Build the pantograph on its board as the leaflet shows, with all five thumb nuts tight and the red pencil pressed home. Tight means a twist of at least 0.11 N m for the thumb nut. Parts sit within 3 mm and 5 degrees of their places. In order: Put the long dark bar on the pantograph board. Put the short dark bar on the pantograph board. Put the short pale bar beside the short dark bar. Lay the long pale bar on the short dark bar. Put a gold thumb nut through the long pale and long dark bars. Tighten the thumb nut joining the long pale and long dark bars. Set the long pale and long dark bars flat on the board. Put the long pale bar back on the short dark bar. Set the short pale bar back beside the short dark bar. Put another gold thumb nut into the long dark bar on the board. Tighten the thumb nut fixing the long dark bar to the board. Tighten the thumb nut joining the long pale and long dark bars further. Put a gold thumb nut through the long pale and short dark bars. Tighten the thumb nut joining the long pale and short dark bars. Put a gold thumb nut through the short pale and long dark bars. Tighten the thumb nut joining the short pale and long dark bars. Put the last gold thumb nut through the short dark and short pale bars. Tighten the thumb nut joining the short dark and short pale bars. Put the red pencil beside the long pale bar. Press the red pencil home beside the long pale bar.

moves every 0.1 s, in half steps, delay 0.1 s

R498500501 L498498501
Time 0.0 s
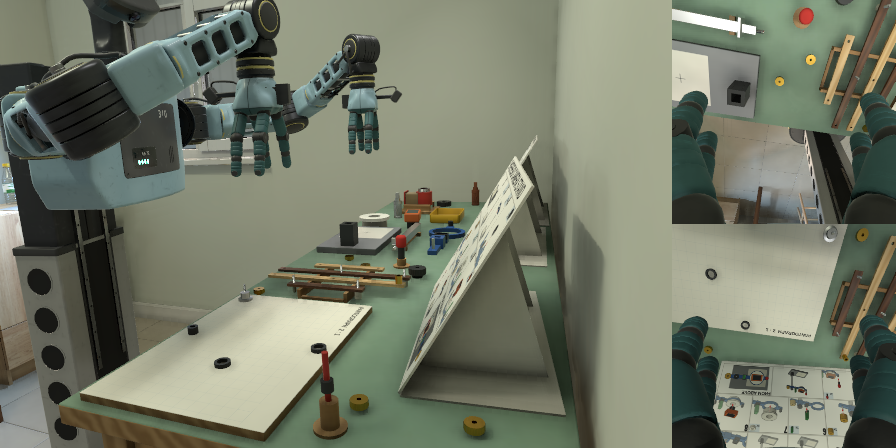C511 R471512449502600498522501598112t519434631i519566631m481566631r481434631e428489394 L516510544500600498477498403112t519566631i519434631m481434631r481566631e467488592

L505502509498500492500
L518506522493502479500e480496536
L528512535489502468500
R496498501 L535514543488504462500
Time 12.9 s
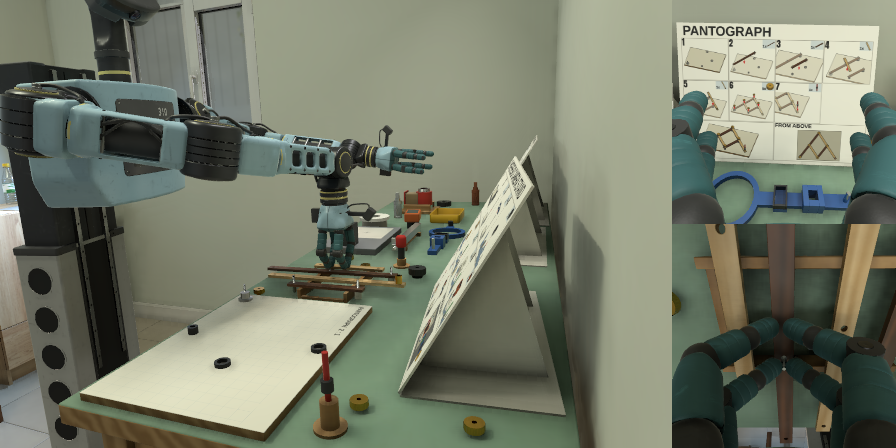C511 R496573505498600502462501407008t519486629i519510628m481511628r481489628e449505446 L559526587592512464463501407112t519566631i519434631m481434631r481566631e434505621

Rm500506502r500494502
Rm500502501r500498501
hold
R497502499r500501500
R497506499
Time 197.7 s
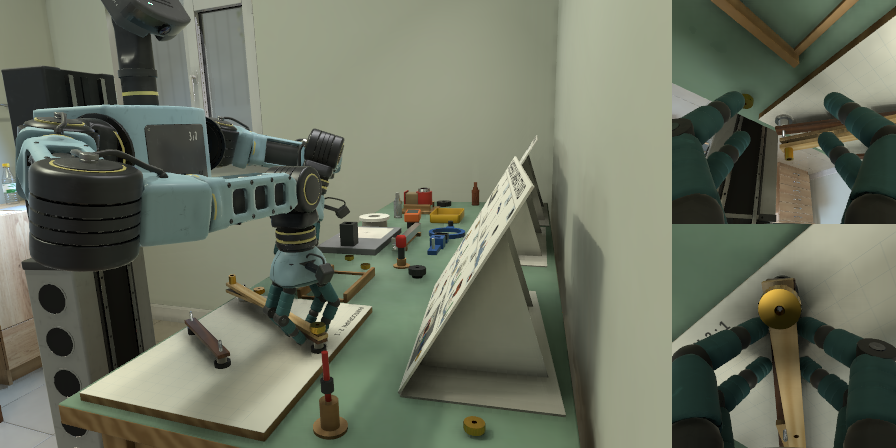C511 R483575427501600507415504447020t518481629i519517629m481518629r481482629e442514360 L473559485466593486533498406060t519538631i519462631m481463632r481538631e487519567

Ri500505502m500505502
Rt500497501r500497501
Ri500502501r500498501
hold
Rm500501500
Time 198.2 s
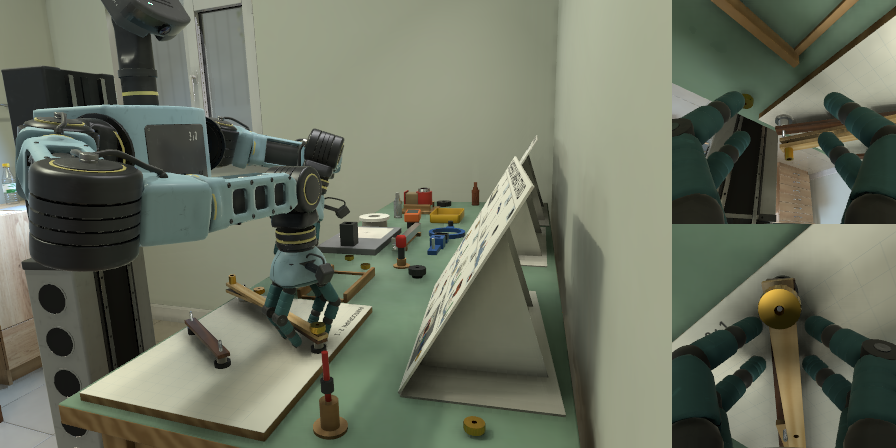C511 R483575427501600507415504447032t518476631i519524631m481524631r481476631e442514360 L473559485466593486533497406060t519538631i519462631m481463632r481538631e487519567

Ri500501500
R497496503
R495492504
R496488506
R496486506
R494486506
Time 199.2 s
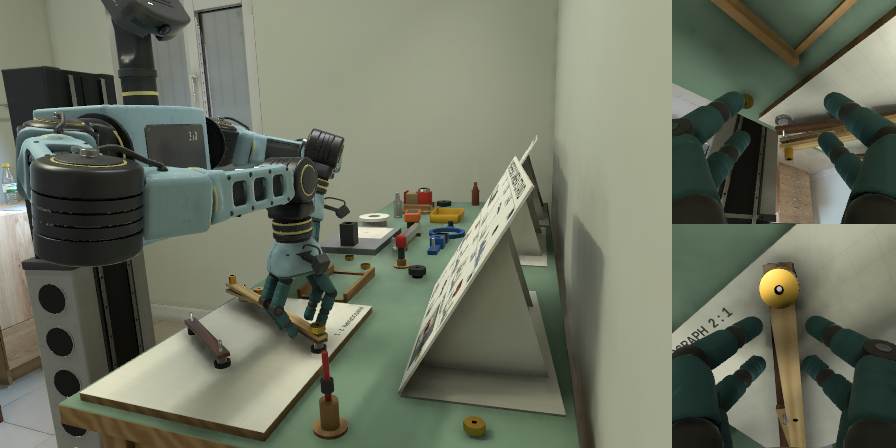C511 R481572428501600507415504447030t518477631i519523630m481523631r481477631e443513360 L473559485466593486533498406060t519538631i519462631m481463632r481538631e487519567

R480496521499492503500t500499501i500502501m500502501r500498501e513494508
R478496524499492503500t500498501i500503501r500496501
R479496526501490504500i500502501r500497501
R477498526501490504500t500501500m500501500r500499500
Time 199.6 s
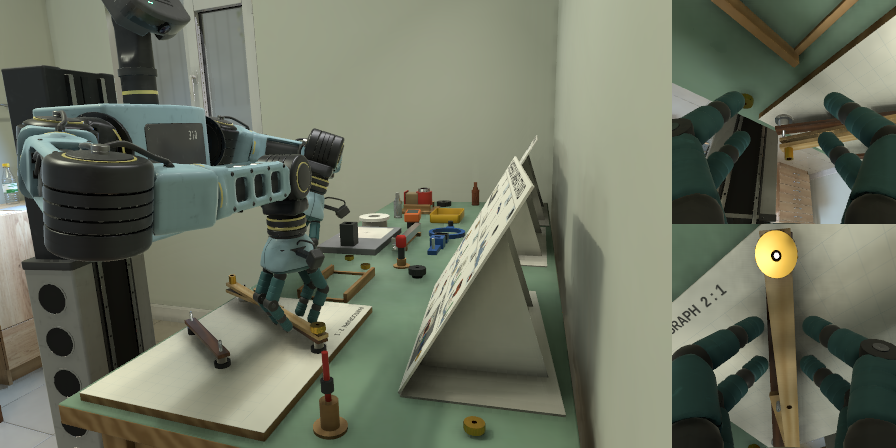C511 R478571432499600506418503443028t518477631i519522631m481522631r481478631e445512362 L473559486466593486533498406060t519538631i519462631m481463632r481538631e487519567

R476498524499490504500
R480498521
hold
hold
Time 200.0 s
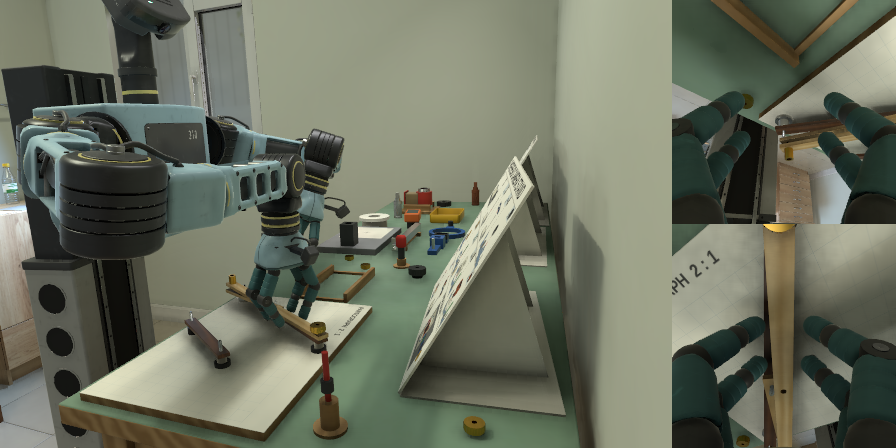C511 R475571435497600506420501439028t518478631i519522631m481522631r481478631e447513363 L473559486466593486533498406060t519538631i519462631m481463632r481538631e487519567

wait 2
R498500501
hold
R498502501500498500500
R498502501
R498502501
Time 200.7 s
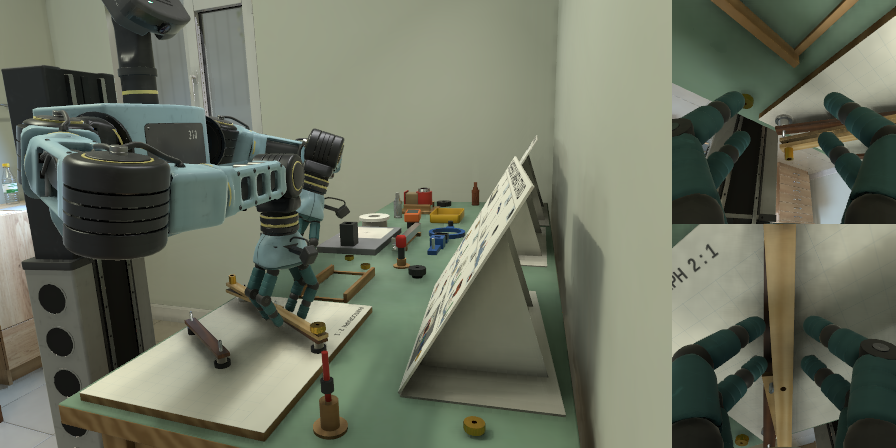C511 R474571436497600506421501439028t518478631i519522631m481522631r481478631e448513364 L473559486466593486533497406060t519538631i519462631m481463632r481538631e487519567

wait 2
Rt500502500i500497500m500497500r500503500
Rt500504499i500494499m500493499r500506499
Rt500502500i500498500m500498500r500502500
Rt500506499i500492498m500492498r500508498
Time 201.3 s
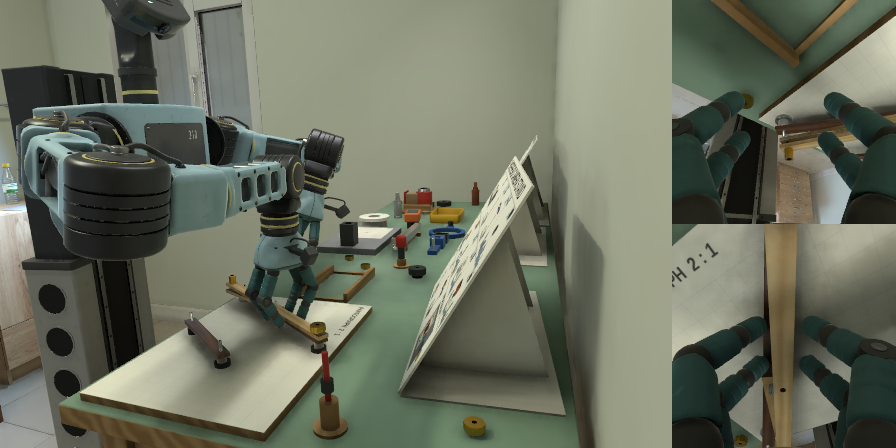C511 R474572436497600506421501439024t518480631i519520631m481520631r481480631e448513364 L473559486466593486533497406060t519538631i519462631m481463632r481538631e487519567

Rt500504501i500496501m500496501r500503501
Rt500504501r500503501
Rt500499500i500501500m500501500r500499500
Rt500505497i500491496m500491496r500508497
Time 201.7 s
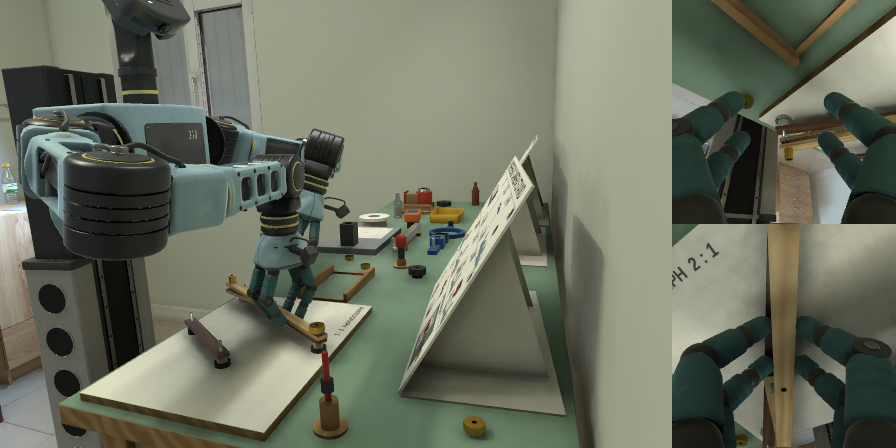C511 R474571436497600506421501439016t518484631i519516631m481516631r481484630e448513364 L473559486466593486533497406060t519538631i519462631m481463632r481538631e487519567

Rt500511495i500482492m500482492r500517493
Rt500515494i500478490m500477489r500522490
hold
hold
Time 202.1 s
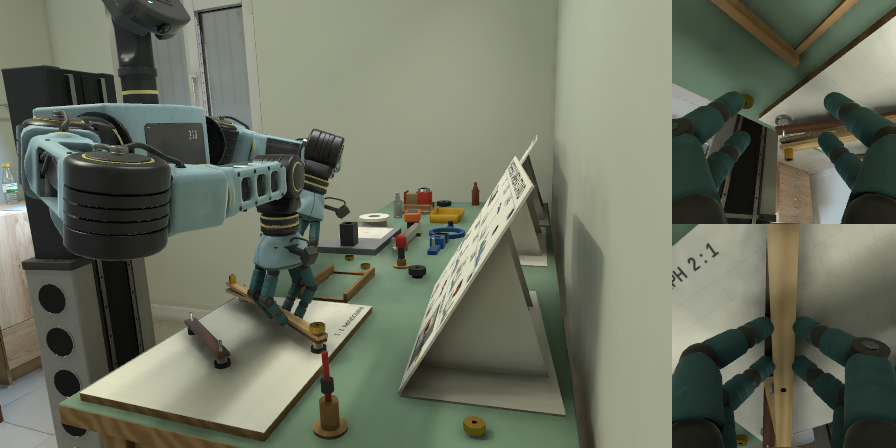C511 R474571436497600506421501439012t518485630i519514630m481514630r481485630e448513364 L473559486466593486533497406060t519538631i519462631m481463632r481538631e487519567

hold
hold
R497502499
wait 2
R497500499503500501500
R497498499
R497496499505498503500
R497494497505498503500
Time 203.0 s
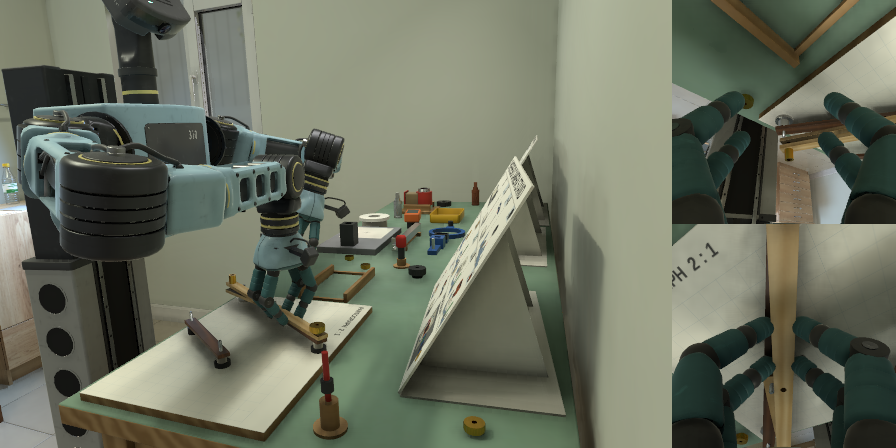C511 R474571436496600507421501439012t518485630i519514630m481514630r481485630e447513363 L473559486466593486533497406060t519538631i519462631m481463632r481538631e487519567

R495494497505496503500
R494494496503494503500
R492496496501492504500
R492496494501492504500m500480490
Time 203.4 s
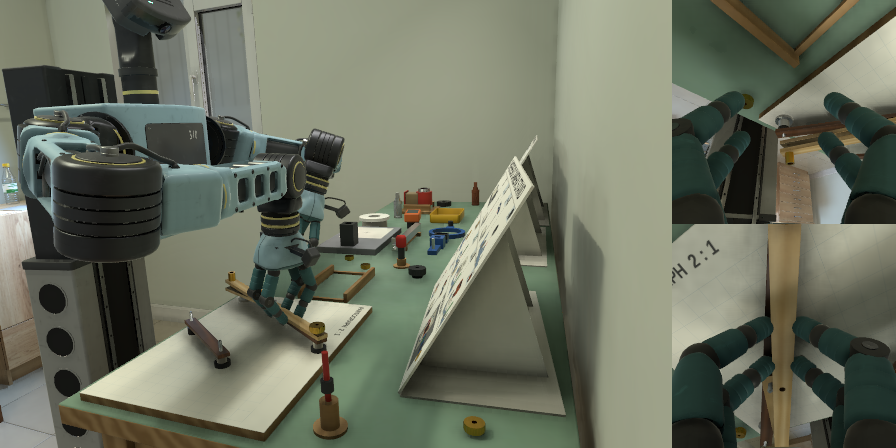C511 R474571436495599509422502437013t519485630i519514630m481513630r481484630e446513363 L474559486466593485533497406060t519538631i519462631m481463632r481538631e487519567

R490496495503492503500
R489496493503492503500 L496498499
R489496493503490503500i500481491m500482491r500523489
R487494494501490504500
